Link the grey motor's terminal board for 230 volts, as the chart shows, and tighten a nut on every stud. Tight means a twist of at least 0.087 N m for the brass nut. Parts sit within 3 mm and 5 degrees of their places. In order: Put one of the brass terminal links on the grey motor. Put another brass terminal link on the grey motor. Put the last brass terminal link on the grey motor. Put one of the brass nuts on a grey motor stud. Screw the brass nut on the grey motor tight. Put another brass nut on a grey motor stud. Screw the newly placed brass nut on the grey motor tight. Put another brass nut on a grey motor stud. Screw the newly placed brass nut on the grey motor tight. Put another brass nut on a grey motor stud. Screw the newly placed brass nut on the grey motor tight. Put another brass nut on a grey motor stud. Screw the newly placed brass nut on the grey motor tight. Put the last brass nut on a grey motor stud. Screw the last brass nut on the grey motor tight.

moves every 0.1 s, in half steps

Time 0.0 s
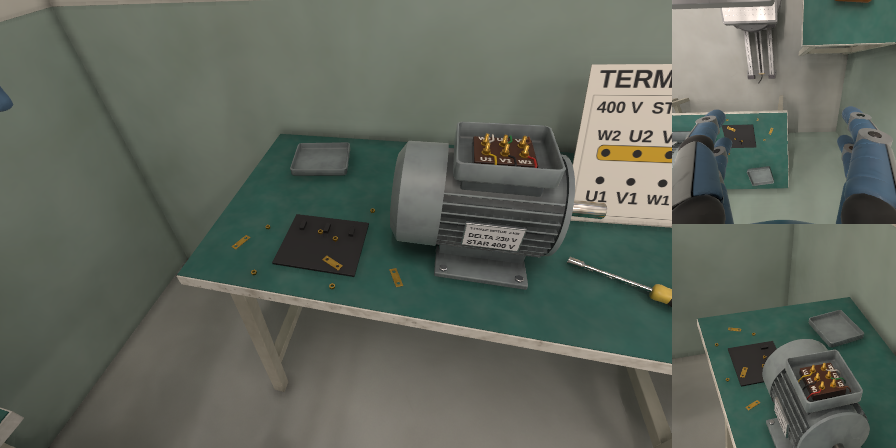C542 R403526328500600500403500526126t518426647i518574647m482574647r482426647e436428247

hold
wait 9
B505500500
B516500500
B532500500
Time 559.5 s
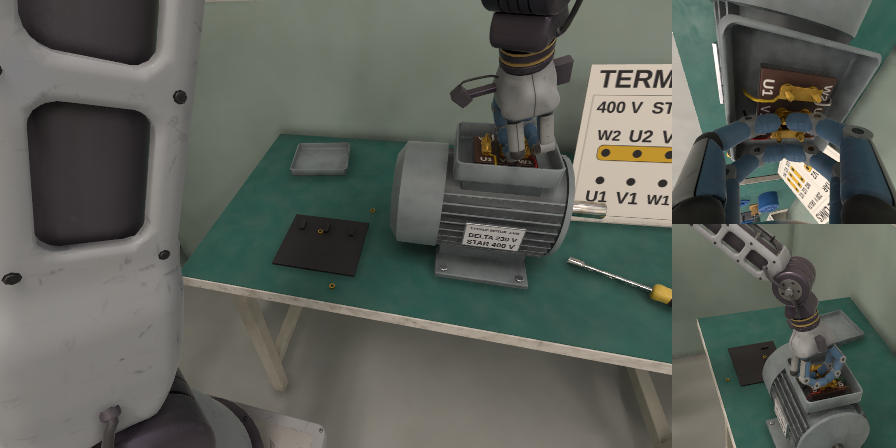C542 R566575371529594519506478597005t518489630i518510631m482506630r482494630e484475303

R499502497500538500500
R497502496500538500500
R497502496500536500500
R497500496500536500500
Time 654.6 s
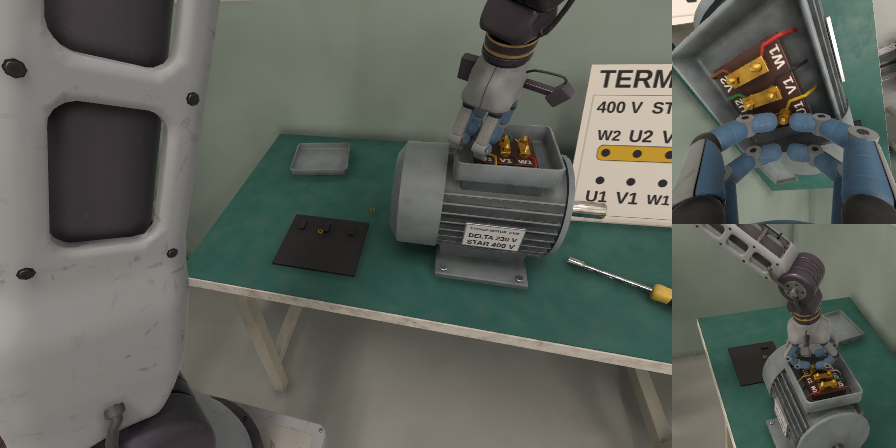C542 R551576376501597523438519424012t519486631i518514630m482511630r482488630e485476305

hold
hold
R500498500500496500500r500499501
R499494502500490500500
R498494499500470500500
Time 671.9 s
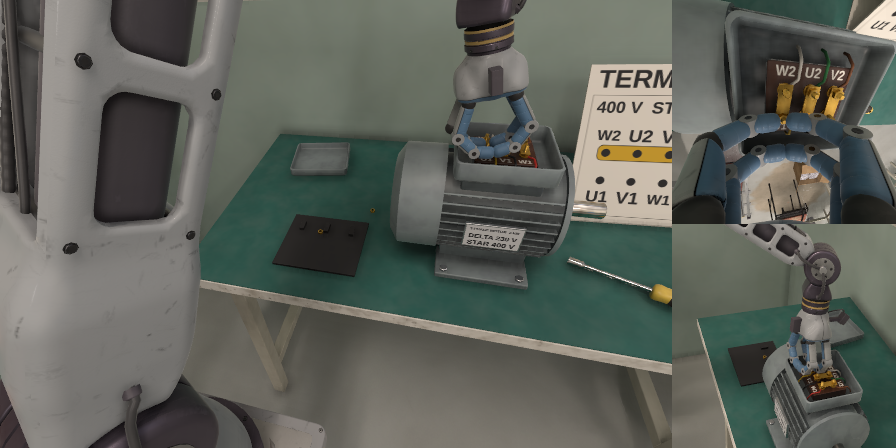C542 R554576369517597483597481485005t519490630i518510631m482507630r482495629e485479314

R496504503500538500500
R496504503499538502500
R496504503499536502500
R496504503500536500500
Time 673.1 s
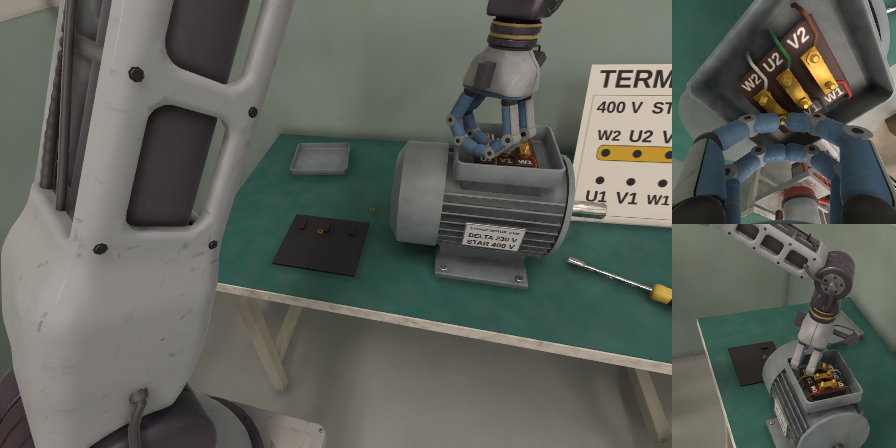C542 R551576370491599490557497418005t519489630i518510630m482507630r482495629e492483315

R497502505506536506500
R499504506509536505500
R499504506513534505500
R500502504515534506500
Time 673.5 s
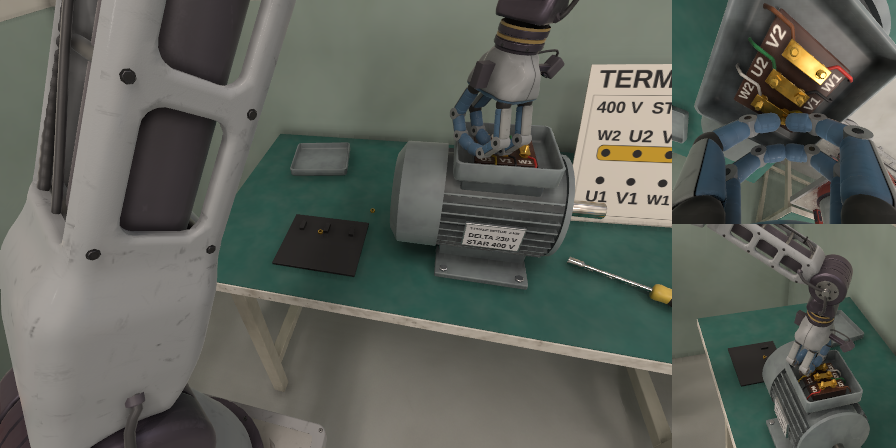C542 R550576372486599500534505406005t519489630i518510630m482507630r482495629e493482312

R500502504517534507500
R500502504516534504500
R500504504514534503500
R499504506511536501500
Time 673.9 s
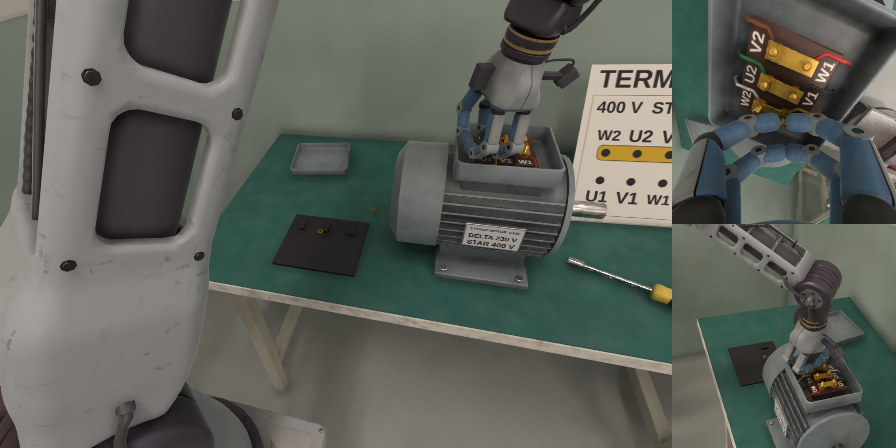C542 R550576373485598515509516402005t519489631i518510630m482507630r482495629e492479308

R501502507506536501500
R500502509503536499500
R502502510500536500500
R502504510500538500500
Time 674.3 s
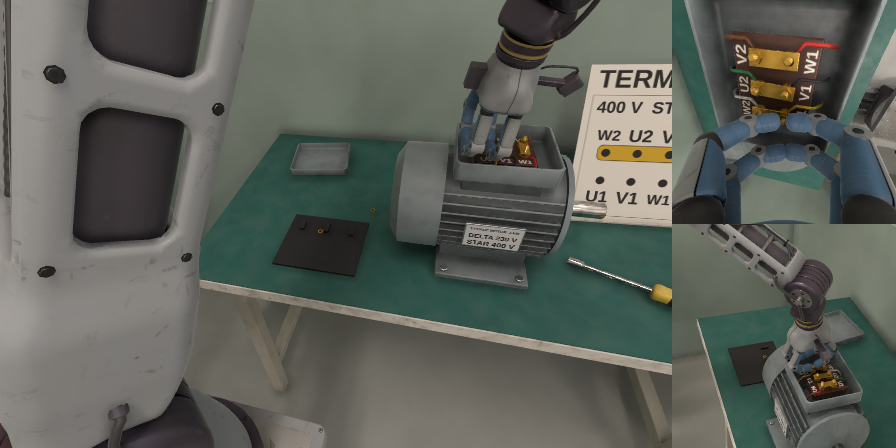C542 R550576374490597521482519403005t519489631i518510630m482507630r482495629e489478306

R502504510500538500500
R502504510500536500500
R502504508500536500500i500493498
R502504508500536500500
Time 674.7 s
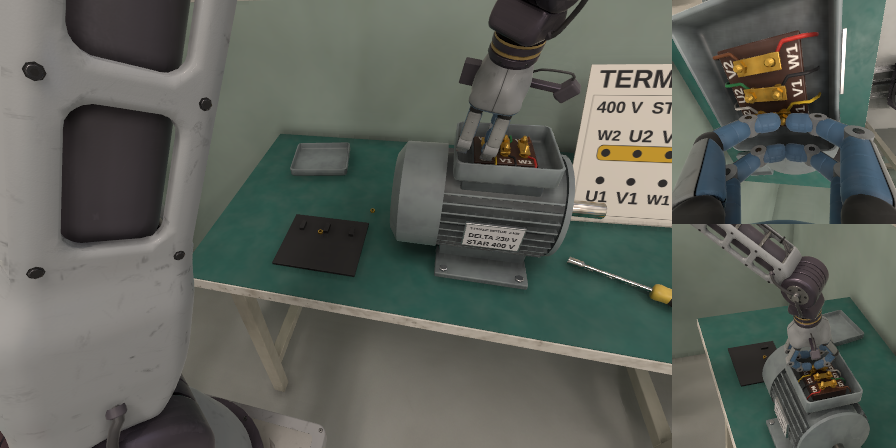C542 R550576375496597522456518412005t519489631i518510630m482507630r482495629e487477305

R502504508500534500500
R502504508502528501500
R502504505503518499500
hold
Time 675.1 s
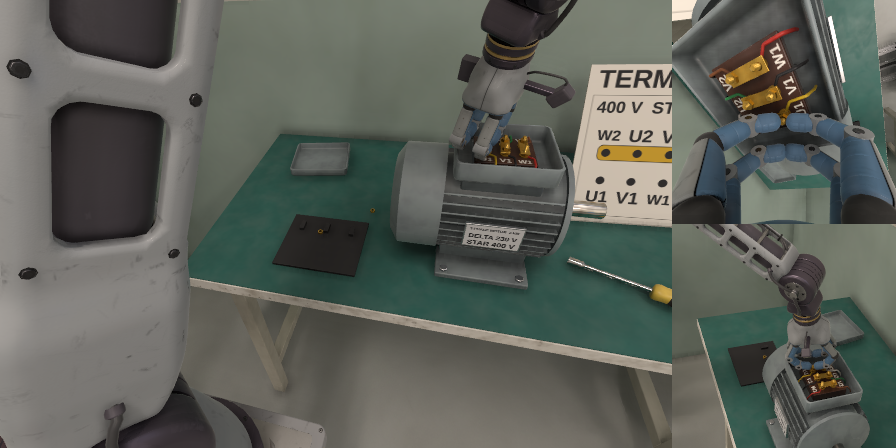C542 R551576376501597523438519423005t519489631i518510630m482507630r482495629e486476305

R500504504500502500500
hold
hold
R500500500500500500500
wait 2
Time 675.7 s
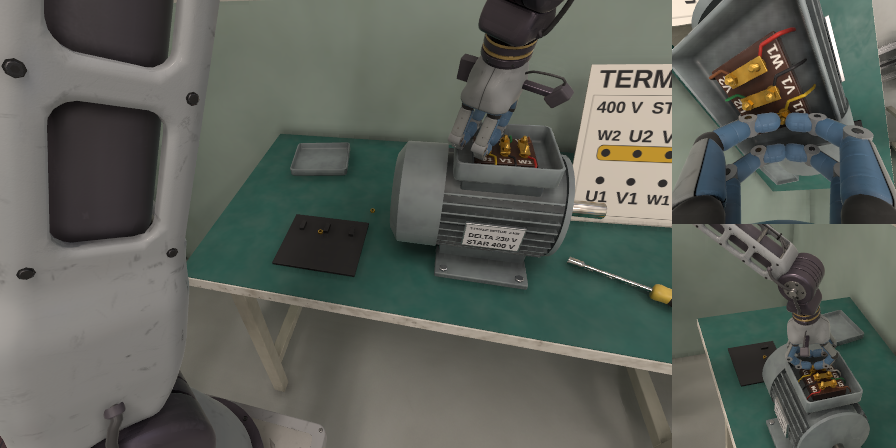C542 R551576376502597523437519424005t519489631i518510631m482507630r482495629e485476305

hold
R500500500
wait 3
Ri500495498m500497499r500503499
Rt500501500i500499500m500499500r500501500
Rt500499500i500501500m500501500r500499500
hold
Rt500498500i500502500m500501499r500499499
Rt500498500m500501500r500499500
Rt500496500i500504500m500504500r500495500
Rt500498500i500503500m500505501r500494501
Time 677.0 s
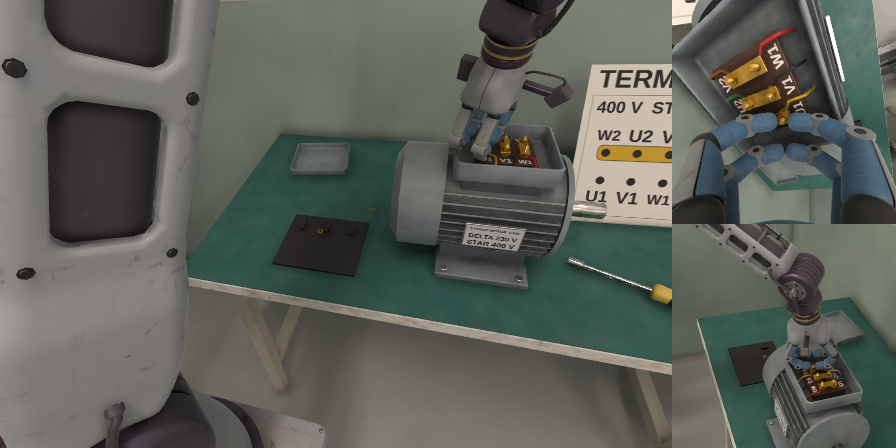C542 R551576376502597523437519424011t519485631i518513631m482510630r482491630e485476305

Rt500500499r500494501
hold
Rm500501500
R502498501500492500500
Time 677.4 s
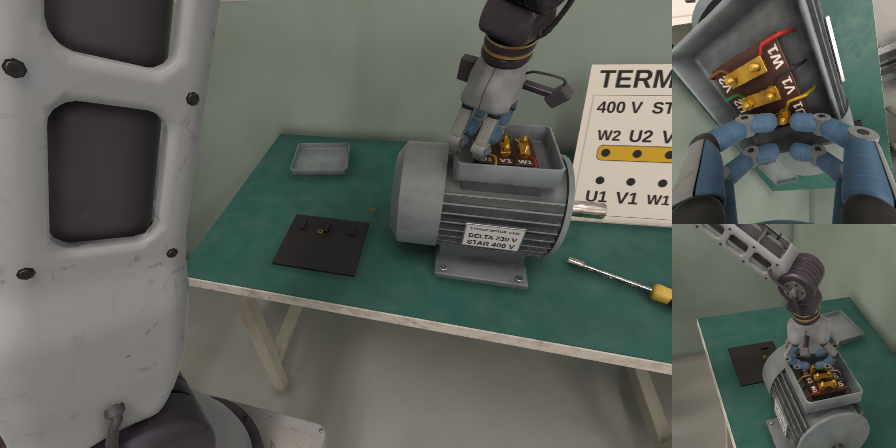C542 R551576376501597523438519424012t519486630i518514631m482513631r482487631e485476305

R500496500500480500500
R497496496500458500500
R496498491500434500500
R499500488499416502500
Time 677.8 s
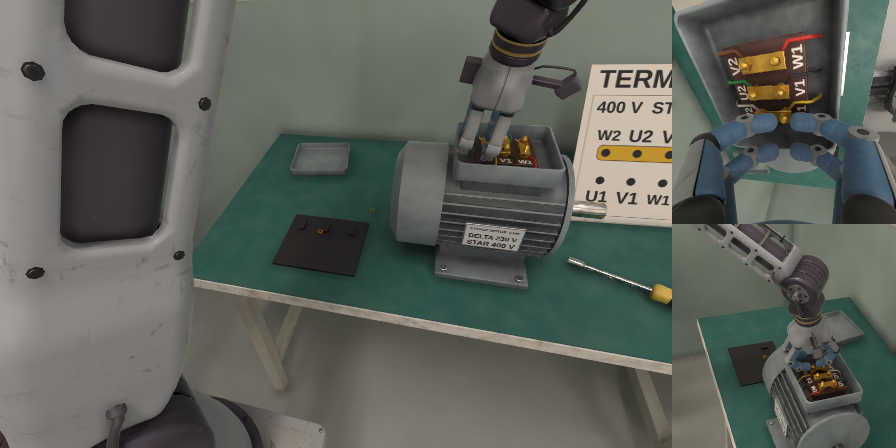C542 R550575375493597522470519406012t519486630i518514631m482514631r482487631e487477305

R500500487496406503500
R502500488482406499500
R503498490470408493500
R505500491467408489500
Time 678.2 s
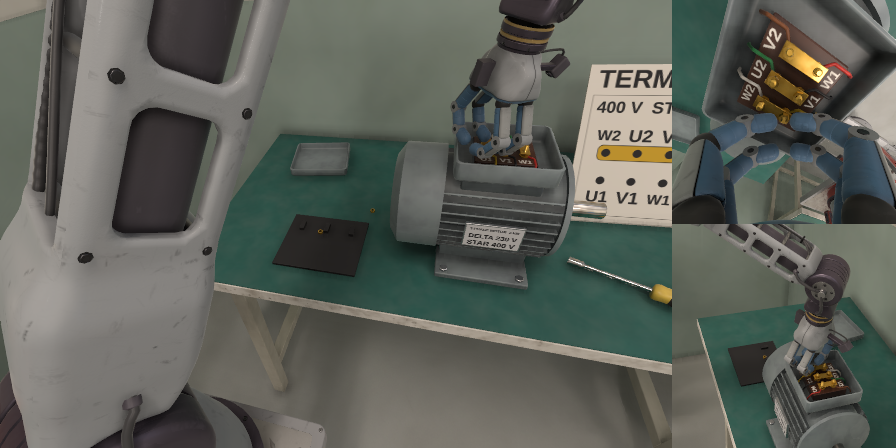C542 R550575372487599498538504408012t519486630i518514631m482514631r482486631e493481311

R505500491471408487500
R505500491475408480500
R506500492478408477500
R508500493488406484500
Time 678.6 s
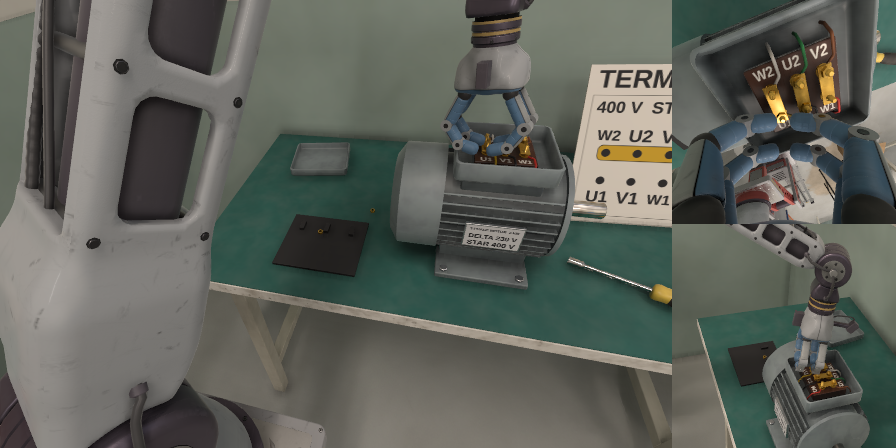C542 R553575369509597479587482454012t519486630i518514631m482514631r482486631e489482316

R510502494497402494500
R514500496500402500500
R514500499499402502500
R515500501499402506500
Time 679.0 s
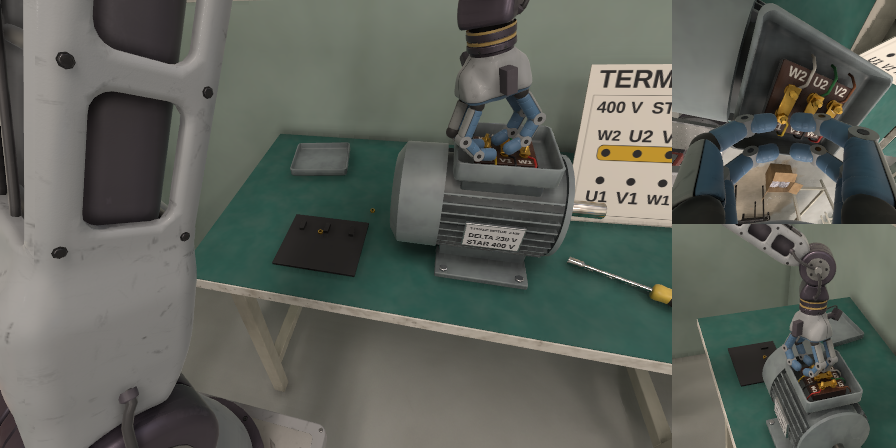C542 R556575369521597490595482524012t519486630i518514631m482514631r482486631e484478312

R514498503498404508500
R512500507495412509500
R510500507494428508500
R506504506494452506500
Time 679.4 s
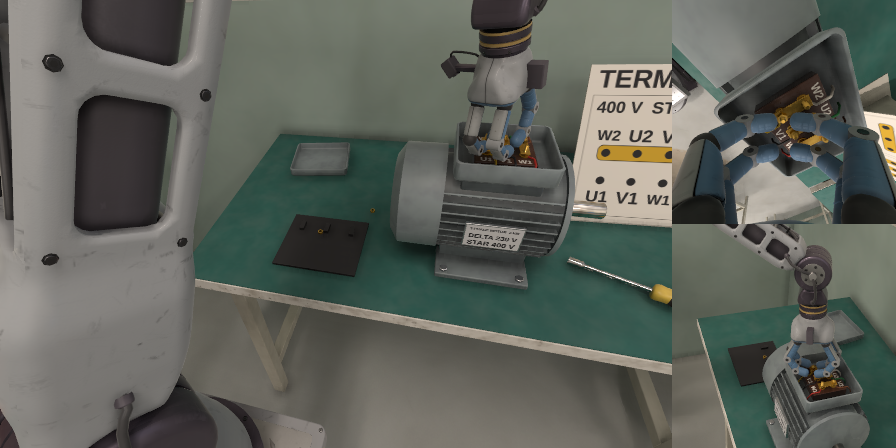C542 R558575371518598498566489574012t519486630i518514631m482514631r482486631e485477309

R502508501498476504500
R500506500500490500500
hold
hold
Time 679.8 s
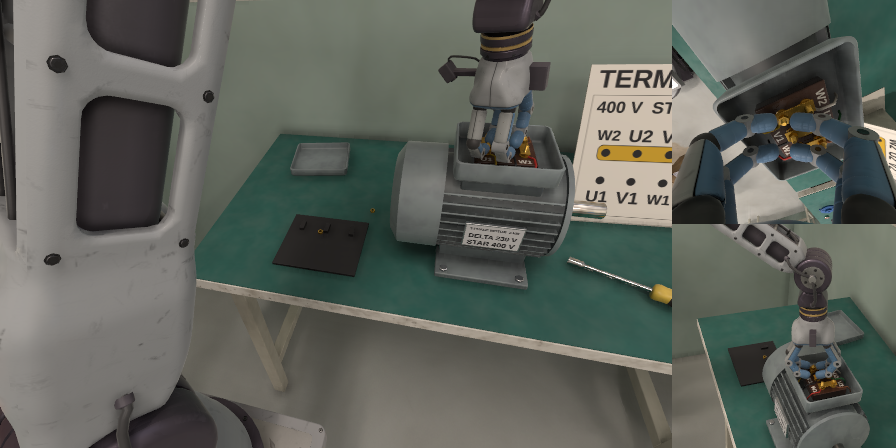C542 R558576371518598499561490579012t519486630i518514631m482514631r482486631e486477310

Ri500499500
R500498500t500504501i500496500m500496500r500504500
Rt500505501i500494500m500495500r500505500
Rt500505500m500495500r500505500
Rt500499500m500495500r500505500
